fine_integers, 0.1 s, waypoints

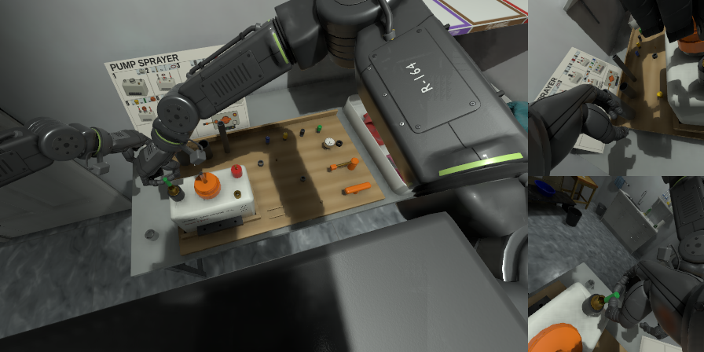R 395 144 240, -1 4 -100, -17 98 4, 1, tips 14 27 91, 16 45 92, 5 37 56, -8 34 51, -17 33 46. L 514 211 191, 0 0 -100, -65 76 0, 21, tips 12 -23 105, 20 -56 105, 5 -56 105, -8 -34 55, -18 -33 50. Base. Head -15 61. Camera 118 -15 683, 46 -13 -88, -26 -97 0
39541,14427,23961,2723,-31199,-576,126,1445,2709,9059,1580,4529,9213,543,3660,5611,-821,3378,5059,-1739,3291,4592,51359,21083,19099,10816,-29487,7,2063,1246,-2273,10482,1981,-5598,10518,516,-5595,10528,-830,-3377,5545,-1790,-3286,4995,0,0,0,-2642,10682

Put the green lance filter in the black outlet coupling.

39521,14396,24032,2718,-31235,-535,46,1541,3170,8865,1650,4117,9004,539,3660,5602,-833,3394,5041,-1706,3294,4663,51348,21101,19094,10761,-29443,68,2176,1252,-2261,10484,1976,-5581,10514,514,-5630,10529,-831,-3376,5555,-1750,-3313,4904,-25,7,-8,-2559,10525
